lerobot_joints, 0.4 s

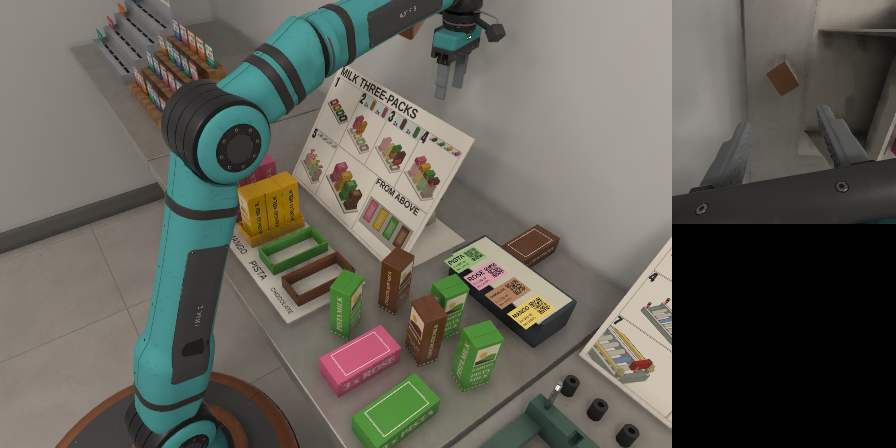R joints -9 15 66 0 99 -99, 787 109 273, 0 0 -100, -95 -30 0, 61. Base. Camera 80 -555 694, 42 64 -64, 84 -54 0
{"j1.pos": -8.6, "j2.pos": 14.9, "j3.pos": 65.8, "j4.pos": 0.0, "j5.pos": 99.2, "j6.pos": -99.1, "grip.pos": 55, "forward.pos": 0.0, "left.pos": 0.0, "turn_left.pos": 0.0}

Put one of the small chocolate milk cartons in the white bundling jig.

{"j1.pos": -8.4, "j2.pos": 13.7, "j3.pos": 77.9, "j4.pos": -0.1, "j5.pos": 88.3, "j6.pos": -101.3, "grip.pos": 55, "forward.pos": 0.1, "left.pos": -0.1, "turn_left.pos": 0.0}
